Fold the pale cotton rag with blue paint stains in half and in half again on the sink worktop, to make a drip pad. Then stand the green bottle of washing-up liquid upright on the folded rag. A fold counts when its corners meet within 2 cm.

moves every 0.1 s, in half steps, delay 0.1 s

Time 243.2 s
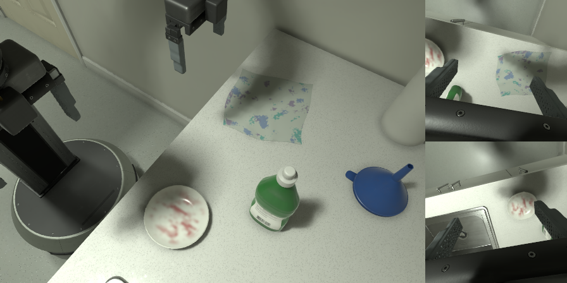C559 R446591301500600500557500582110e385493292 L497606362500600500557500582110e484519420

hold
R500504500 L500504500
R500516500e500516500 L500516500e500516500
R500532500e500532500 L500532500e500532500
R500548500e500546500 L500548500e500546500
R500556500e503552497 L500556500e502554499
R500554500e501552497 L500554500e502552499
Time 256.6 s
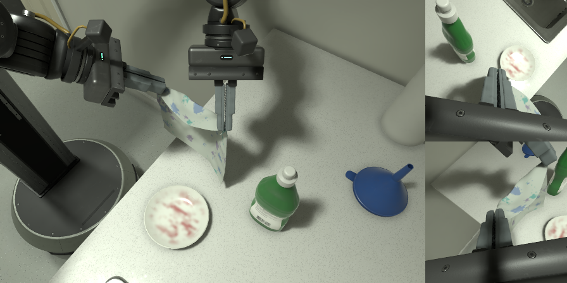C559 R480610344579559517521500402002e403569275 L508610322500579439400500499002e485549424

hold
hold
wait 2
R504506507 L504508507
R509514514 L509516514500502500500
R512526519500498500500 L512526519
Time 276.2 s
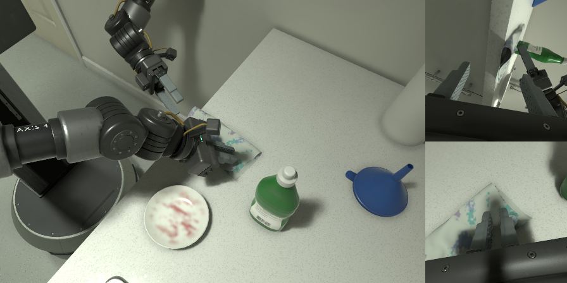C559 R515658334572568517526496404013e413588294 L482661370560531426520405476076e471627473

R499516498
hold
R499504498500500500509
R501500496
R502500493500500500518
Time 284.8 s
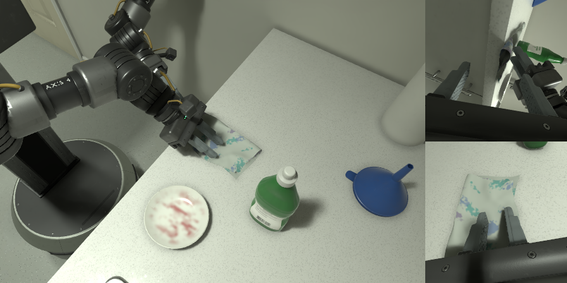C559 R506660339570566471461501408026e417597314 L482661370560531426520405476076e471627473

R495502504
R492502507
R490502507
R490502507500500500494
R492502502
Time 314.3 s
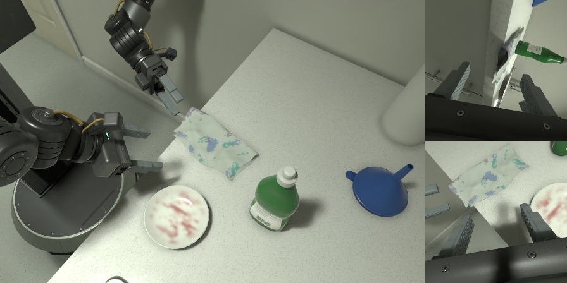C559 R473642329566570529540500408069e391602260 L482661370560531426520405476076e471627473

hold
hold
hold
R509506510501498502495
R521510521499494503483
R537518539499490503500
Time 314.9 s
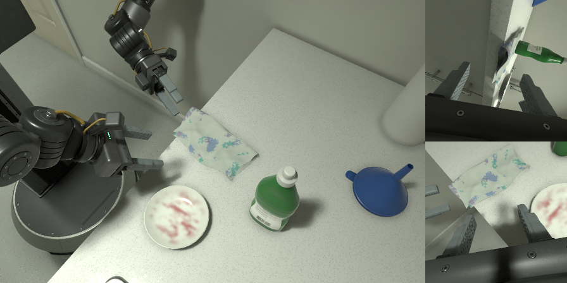C559 R475643331565570530541500409052e393602262 L482661370560531426520405476076e471627473

R549522550497488503486
R556528560497486505500
R559528563497486505488
R554528559497486505500
R548528552497486505500
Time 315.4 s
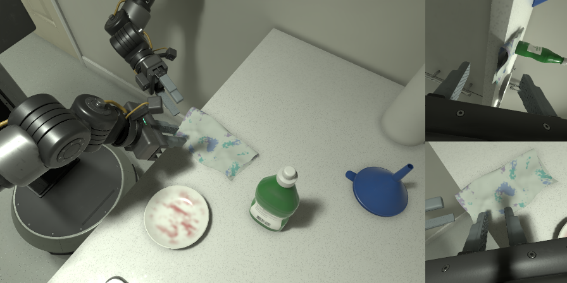C559 R489650346558574535552500415026e403603276 L482661370560531426520405476076e471627473

R535528539
R523528526
R514532517500498500500
R508532512
R507528508
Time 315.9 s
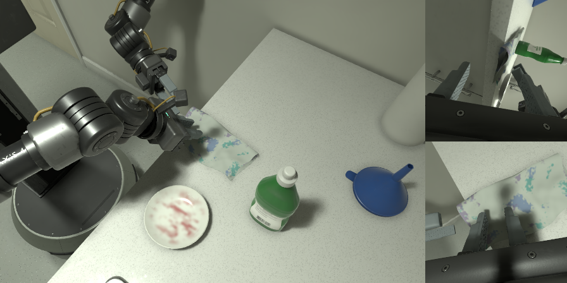C559 R493658351555575537555501417026e408605285 L482661370560531426520405476076e471627473

R504522505
R503516503
R500514500
hold
R497504499500502500497
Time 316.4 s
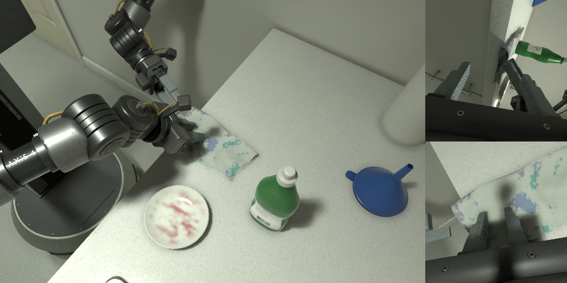C559 R494661352556574537555501417026e408607287 L482661370560531426520405476076e471627473

R496504501500500500496
R495504504500500500508
R494504506
R492504507
R492504507
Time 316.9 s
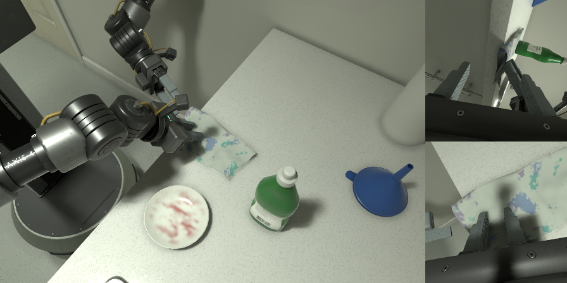C559 R493661353556574537555500416024e407608286 L482661370560531426520405476076e471627473

R494504506
R495502504
hold
R498496501
R498488501
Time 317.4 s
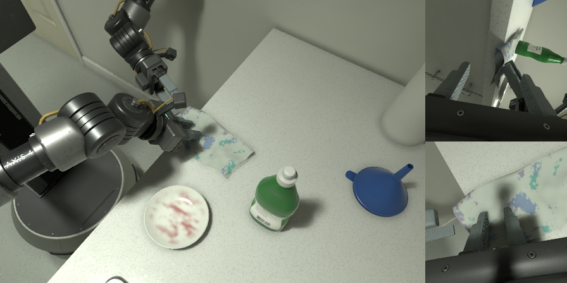C559 R492661353556574537555500416024e407608286 L482661370560531426520405476076e471627473

R495476497
R489466491
R480456481
R473452475500502500508
R471456467502510493500
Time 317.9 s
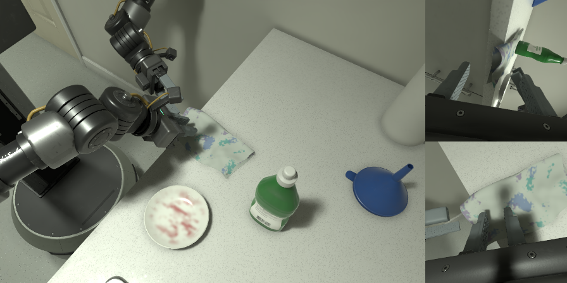C559 R489652350556574537554500416029e406603281 L482661370560531426520405476076e471627473

R467466462506520486512
R462472453508530479500
R456474447509534474509
R453476441511536474500
R453478441511534474507
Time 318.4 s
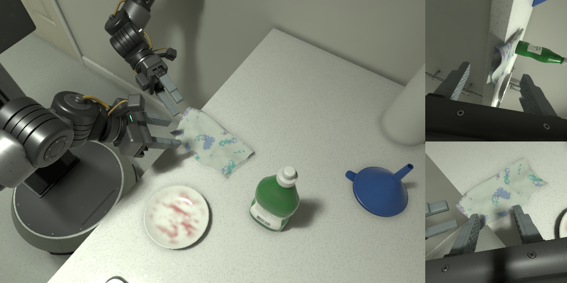C559 R480645339575561526534498406050e395609267 L482661370560531426520405476076e471627473

R457480448509532476500
R464484457506526479500
R473490468504520486500
R482494476503514491500
R492496488
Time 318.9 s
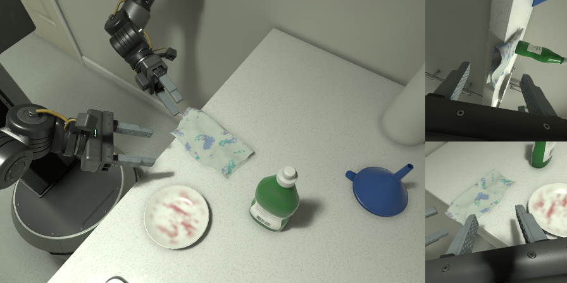C559 R471641329587548512513500401057e385617259 L482661370560531426520405476076e471627473

R496498495501504497503
hold
R500500500500500500500
R500500500
hold
hold
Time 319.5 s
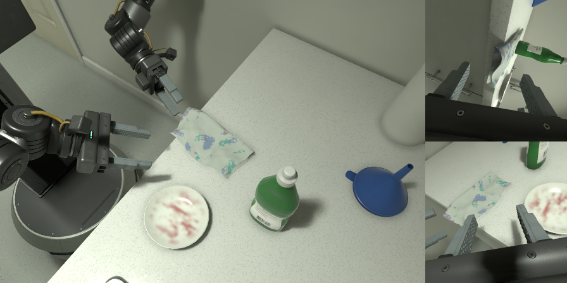C559 R471641329587547511512501401060e384617259 L482661370560531426520405476076e471627473

L505500488
L511500476
L520500462
L523502459
L523502468
L522502476
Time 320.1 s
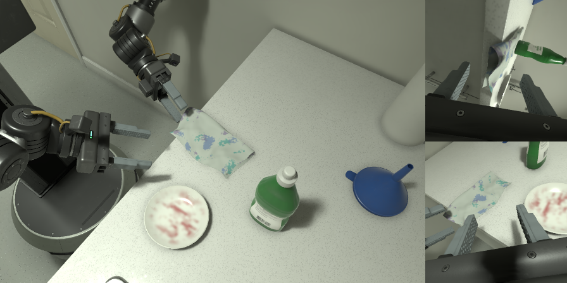C559 R471641329587547511512501401060e384617259 L486662363560531426520405476076e474627467

L522498483
L519500486500500500479
L512498492
L502500499500500500460
L497498503
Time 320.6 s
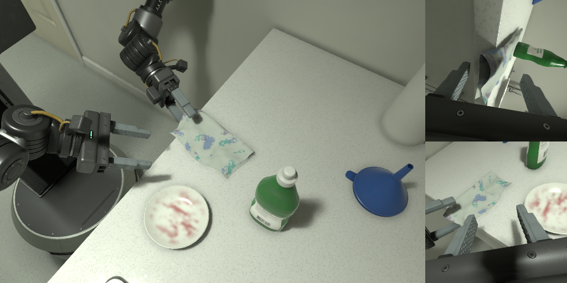C559 R471641329587547511512501401060e384617259 L490662359560531426520405476063e476625466

L493498504500500500462
L493494504
L495494504500500500472
L495496504
Le502498499
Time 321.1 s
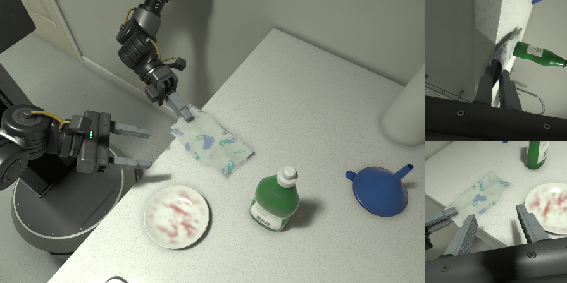C559 R471641329587547511512501401060e384617259 L488661361560531426520405476002e475625467

L496498501
L498496501
L498496501
L500494500501500502500
L501490497504500505500
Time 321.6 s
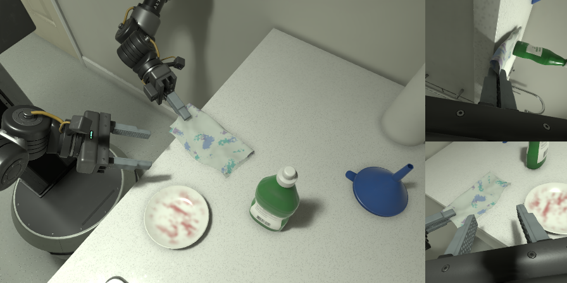C559 R471641329587547511512501401060e384617259 L488660361560531426520405476002e476625467

L503484495507502510500
L502476493512502517500
L501470489515502522500
L503470489517502526500
L508476491518500524500
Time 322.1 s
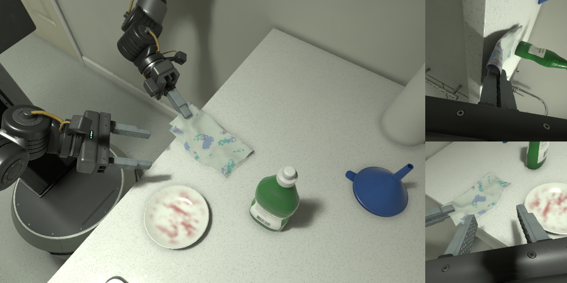C559 R471641329587547511512500401060e384617259 L488655359555543428531410469002e483607466

L513482494518500524500e542346452
L515484493520500523500e532354434
L522482489523500528500
L530482482528498535500e514376418
L537482476534496542500e507402422
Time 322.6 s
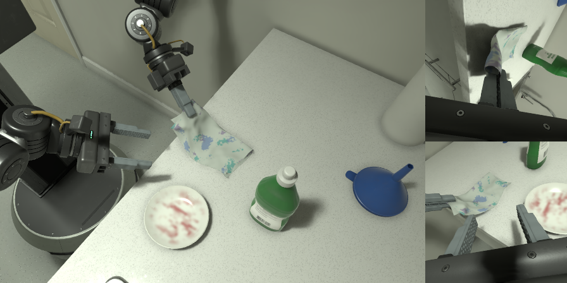C559 R471641329587547511513501401060e384617259 L492650356543563435547423457002e489575453

L537484472534498544500e502422426
L536490468534498544500
L537500463532500542500
L537508463529500541500
L537516463526500538500
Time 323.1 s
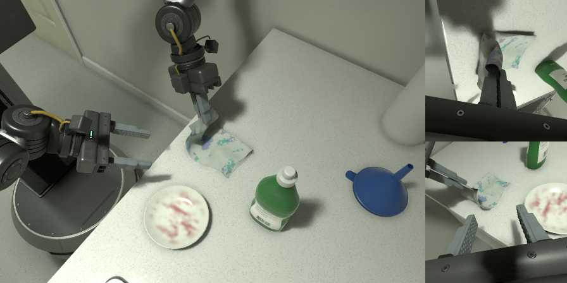C559 R471641329587547511512500401060e384618259 L501648349517588457569458441002e490563434

L532520467522500531500
L523522474516500524500
L517524482512500517500
L515526487507500510500
L512530490506500506500
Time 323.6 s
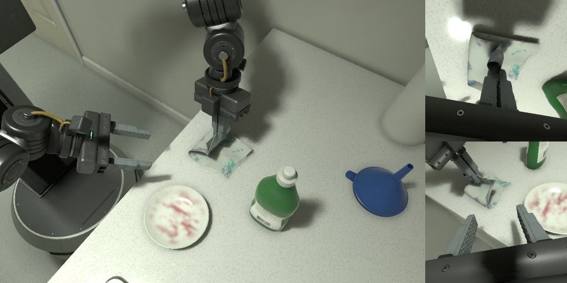C559 R471641329587547511512501401060e384618259 L508653342496596471576484437002e490565417

L510528491504500505500
L506522492504500505500
hold
hold
hold
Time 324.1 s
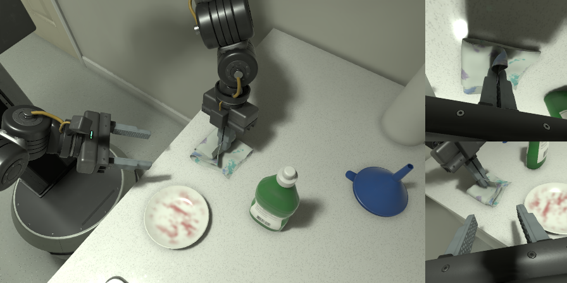C559 R471641329587547511512501401060e384618259 L510658340492596474576489437002e489568412

hold
L505500496501500502500
L510502493504500505500
L514502490504500507500
L515500487504500505500
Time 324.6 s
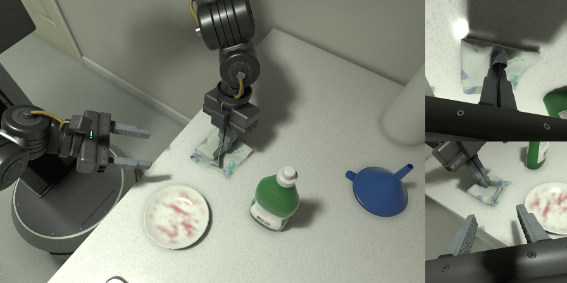C559 R471641329587547511512500401060e384618259 L511658339490596475577492436002e489569408

L513500488504500505500
L512498490504500505500
hold
L503498497
hold
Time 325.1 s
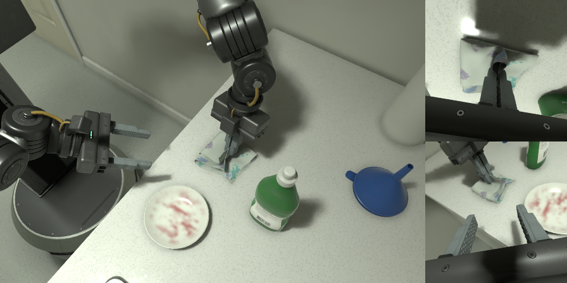C559 R471641329587547511512501401060e384618259 L513658337487596477577495436002e487570403

hold
hold
L500486500
L499474498
L501464496
L500468492
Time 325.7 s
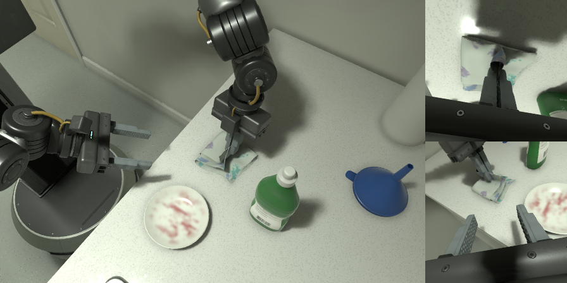C559 R471641329587547511512501401060e384618259 L514655337487596477577495436002e487568403

L506482486
L511498482
L509516487
L505526494
L501530502
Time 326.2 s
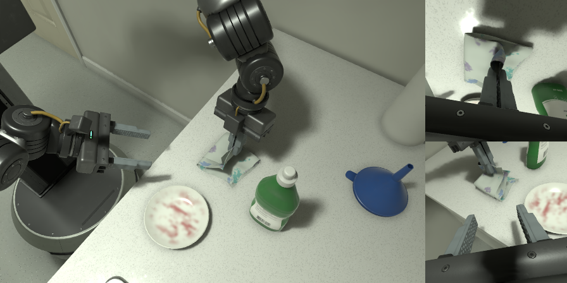C559 R471641329587547511512501401060e384618259 L515653334487596477577495436002e485569398

L499526503
L501516502
hold
hold
hold
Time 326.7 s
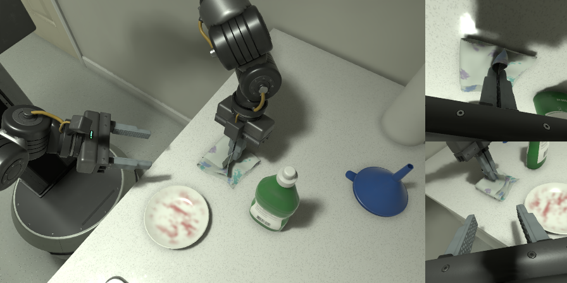C559 R471641329587547511512501401060e384618259 L515658334487596477577495436002e486571398

L497486503498500494500
L494470506493500490500e509468543
L487454512488500481500
L481448519482502476500
L470452526478502469500
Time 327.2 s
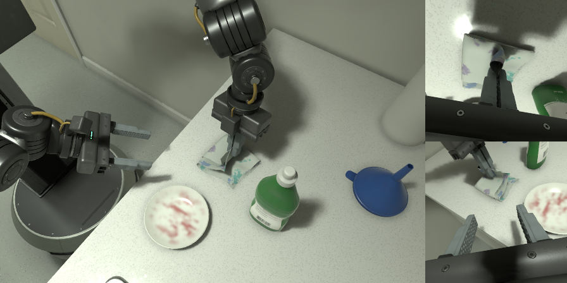C559 R471641329587547511513501401060e384618259 L513651336498595470575482437002e488564411

L464464534475500468500
L459478538474500464500
L456488541471500461500
L456502541471502459500e502522589
L455512539471500459500
